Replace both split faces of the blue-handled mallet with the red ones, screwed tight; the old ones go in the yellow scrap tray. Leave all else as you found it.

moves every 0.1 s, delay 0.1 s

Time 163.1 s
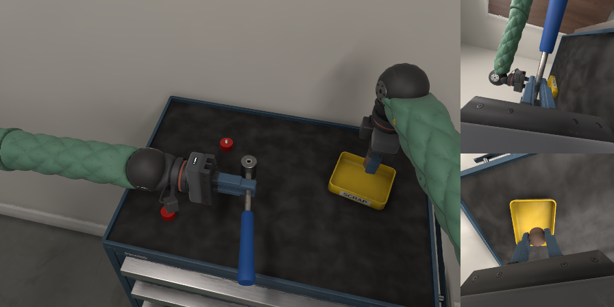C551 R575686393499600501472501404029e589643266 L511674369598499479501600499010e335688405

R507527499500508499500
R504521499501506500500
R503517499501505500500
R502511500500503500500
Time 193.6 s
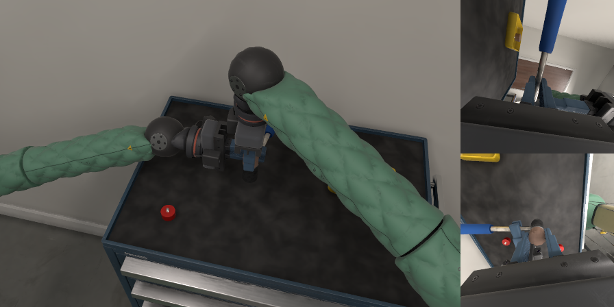C551 R508667382499600501496501400030e583644284 L517674391597500477501400501010e343709395

R499498500500460500500
R499498500500459500500
R499498500500459500500
R498498499501459500500
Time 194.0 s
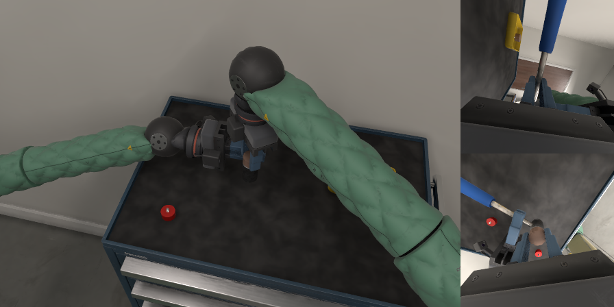C551 R508667381498600500551501414030e583645285 L517674392597501477501400501010e343709395

R498498499501459500500
R498498499500458500500
R498498499500459500500
R498498499500459500500
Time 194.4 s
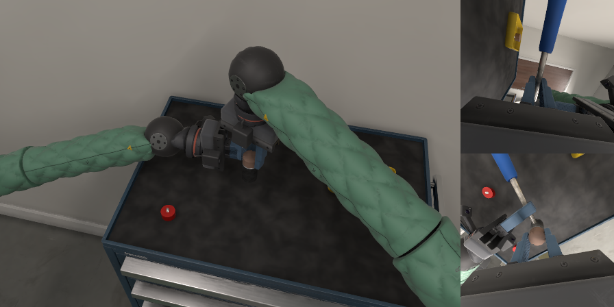C551 R508667380498600499590501456030e583646285 L517674391597500476501400501010e343709395

R499498499501459500500
R499498499501459500500
R499498499500467500500
R498498499500483500500
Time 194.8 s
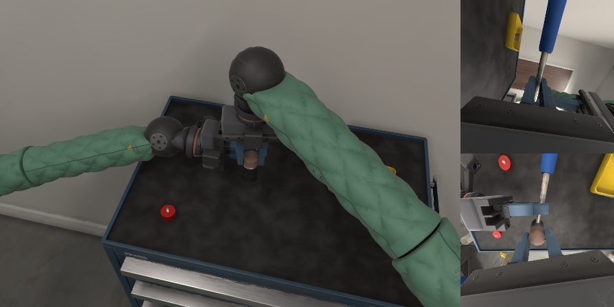C551 R509667380498600499600502509030e583647285 L517674391597501477501400501010e343709395

hold
hold
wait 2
R499498499e499498502
R499497499e500493501
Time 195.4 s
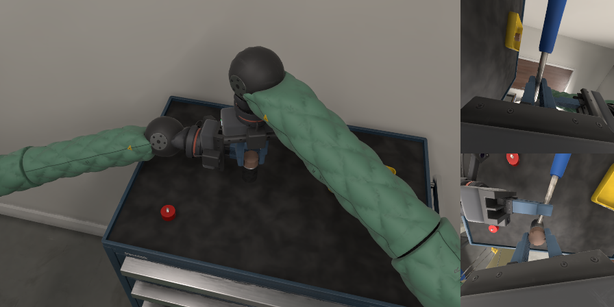C551 R509667380498600499599502513030e583646285 L517674391597501476501400501010e343709395

hold
Re500495502
R499498500e498503504
hold
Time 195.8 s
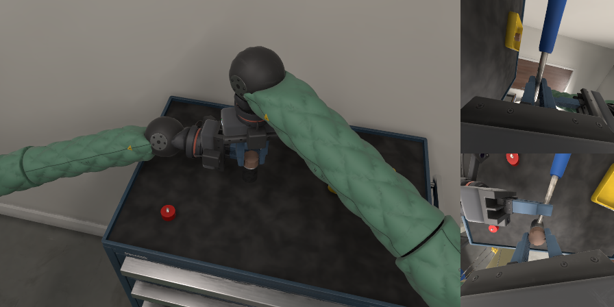C551 R509667380498600499599502513030e583644284 L517674391597501477501400501010e343709395

R498498499
hold
hold
hold
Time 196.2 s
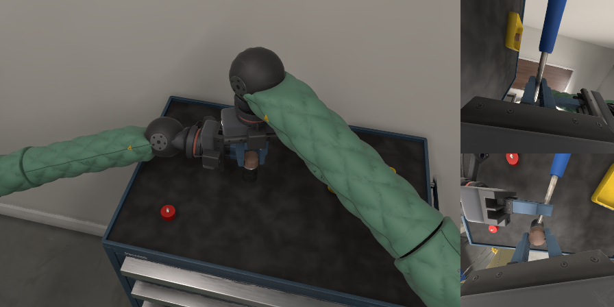C551 R509667380498600499599502513030e583645284 L517674391597501476501400500010e343709395

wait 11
R498498499500500500516
hold
hold
hold
L499497498
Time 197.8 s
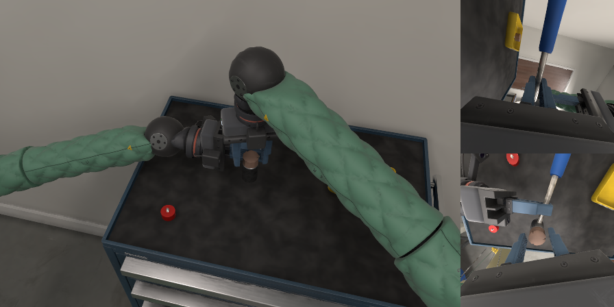C551 R509667380498600499599502513046e583645285 L517674391597500476501400501010e343709395

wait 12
R499499499500503500500
R499499499500514500500
R499498500500526500500
R498498500500532500500
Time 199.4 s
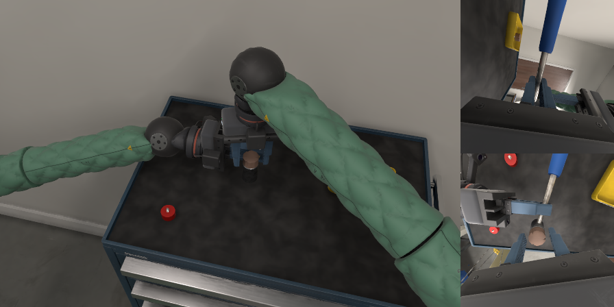C551 R509667380498600499600502501046e583645284 L517674391597500476501400501010e343709395

R498498500500533499500
R498498499500533499500
R498498499500532500500
R498498499500533500500
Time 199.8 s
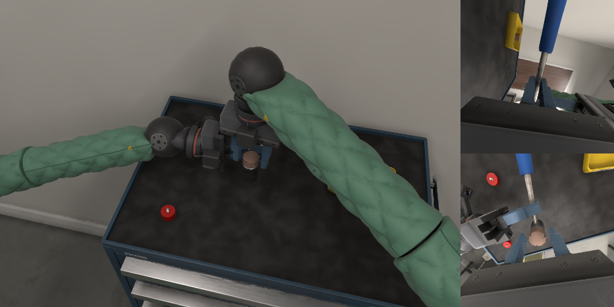C551 R508667380499600500589501455046e583645285 L517674391597500476501400501010e343709395

R499498499500533500500
R498498499500532500500
R498499499500533500500
R498498500500532500500
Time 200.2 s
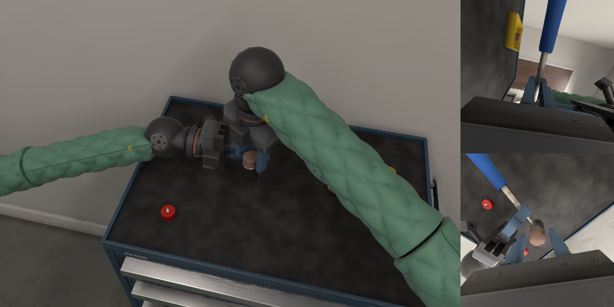C551 R508667381498600501560501420046e583645285 L517674391597500476501400501010e343709395

R499498500500532500500
R498498499500532500500
R498498499500532500500
R498498499500533499500
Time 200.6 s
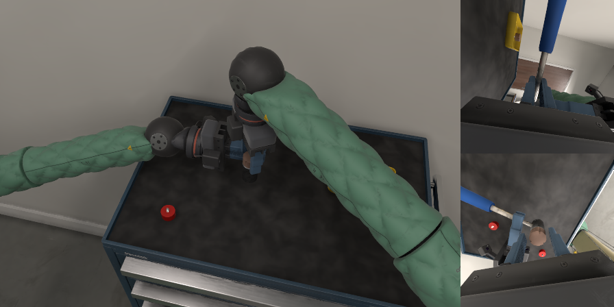C551 R508667381499600501518501402046e583646285 L517674391597500476501400501010e343709395

R499498499500532499500
R499498499500532500500
R499498499500533500500
R498499499500533500500
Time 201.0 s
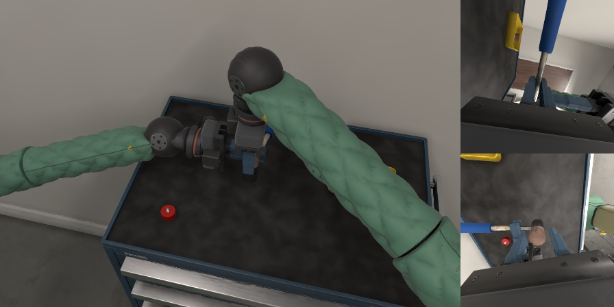C551 R508667382500600501471501404046e583646285 L517674391597500476501400501010e343709395

R498499499500532500500
R498498499500532500500
R498498499500532499500
R498498499500533499500
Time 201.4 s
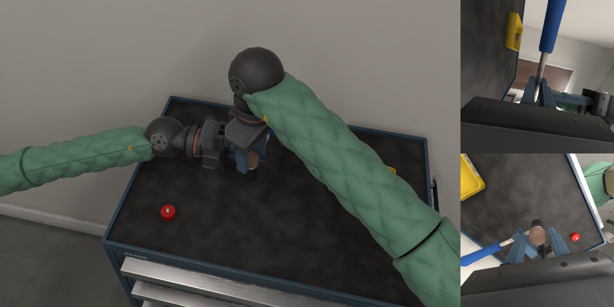C551 R508667382500600501432501427046e583646285 L517674391597500476501400501010e343709395

R499498499500533500500
R499498499501533500500
R499498499500532500500
R498498499500530500500
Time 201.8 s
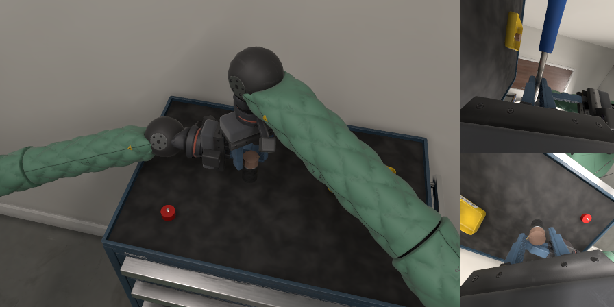C551 R509667383501600501406501466046e583646285 L517674391597500476501400501010e343709395

R498499499500518500500
R498499499
hold
hold
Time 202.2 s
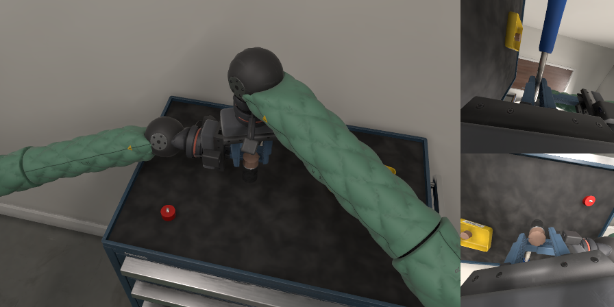C551 R509667382501600501401501487046e583646285 L517674391597500476501400501010e343709395

R499498500
hold
hold
R498498499500500500496
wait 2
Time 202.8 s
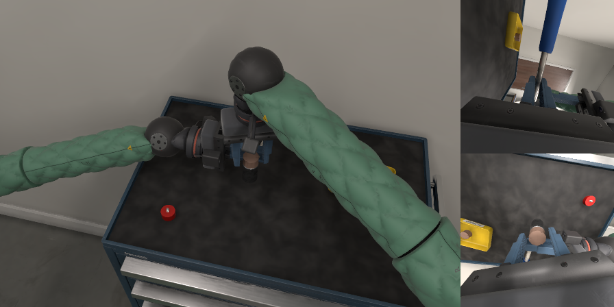C551 R509667383501600501401501487046e583646285 L517674391597500476501400501010e343709395

R498498499500500499496
hold
R498498499500500500496
hold
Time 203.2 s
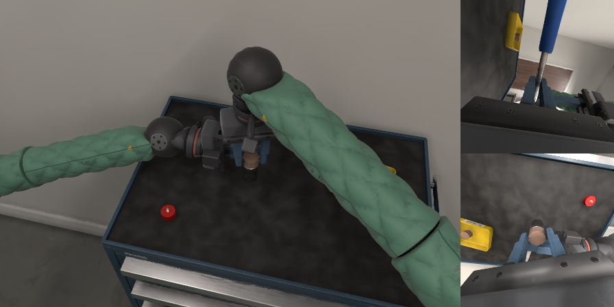C551 R509667383502600500401502487034e583646285 L517674391597500476501400501010e343709395

R499499499500500500496
hold
R499498500500500500496
R498498500
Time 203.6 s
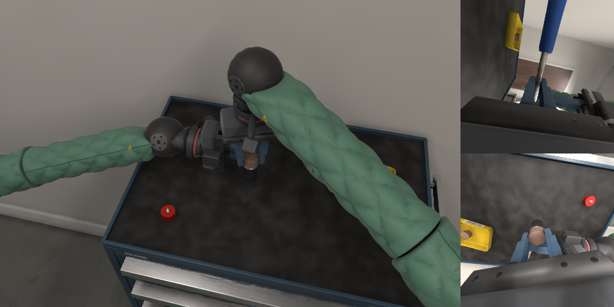C551 R509667383501600500401501487030e583646285 L517674391597500476501400500010e343709395

R498498499500500500496
hold
hold
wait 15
R499499500500497500500
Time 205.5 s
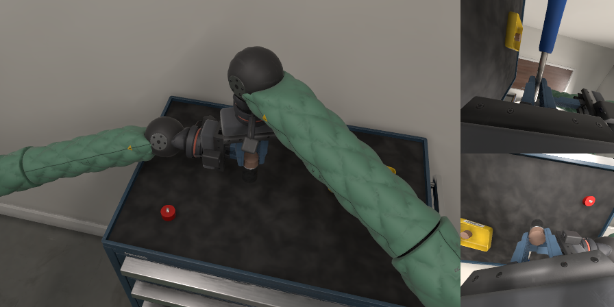C551 R509667383501600500401501487030e583646285 L517674391597500476501400501010e343709395

R499499500500482500500
R498498499501467500500
R498498499501460500500
R498498499500458500500
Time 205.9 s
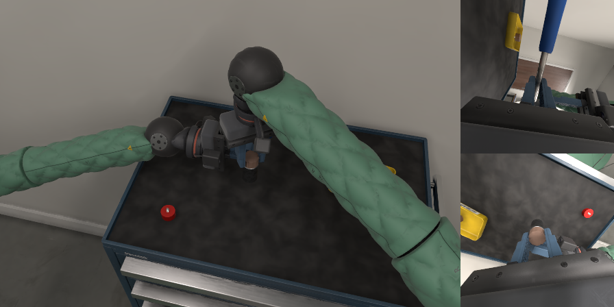C551 R509667382501600501413501451030e583647285 L517674391597501476501400500010e343709395

R498499500500458500500
R498499500500458500500
R499499499501458500500
R499498499501458500500
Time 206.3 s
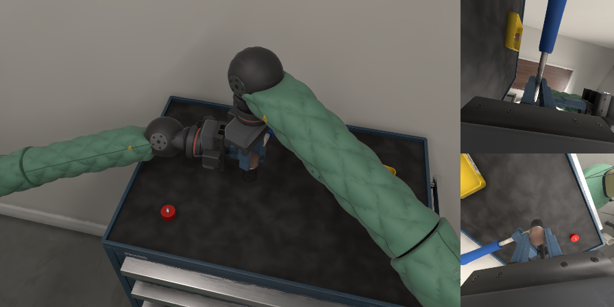C551 R508667382500600501456501410030e582647285 L517675391597500477501400500010e343709395

R499498499500458500500
R498498500500457500500
R498498500500458500500
R498498499501458500500
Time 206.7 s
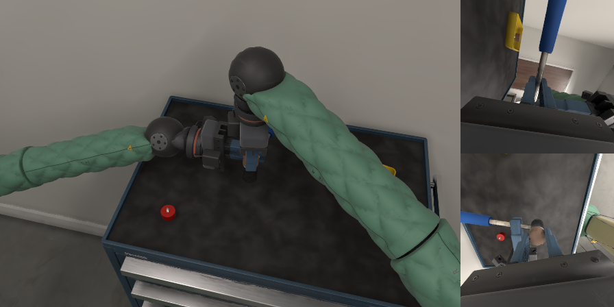C551 R508667381499600501515501401030e582648286 L517674391597501477501400501010e343709395

R498498499501459500500
R498498499500458500500
R498498500500457500500
R498498500500457500500
